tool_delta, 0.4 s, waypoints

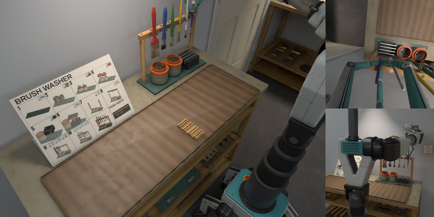R 165 543 1231, 5 100 5, -92 6 -40, 5, tips 0 -9 198, 7 5 198, -8 5 198. Base. Camera 851, 1 72 70, 100 -2 0

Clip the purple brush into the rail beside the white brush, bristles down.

R499500500500500500501t500500500i500500501m501500500 B500500500
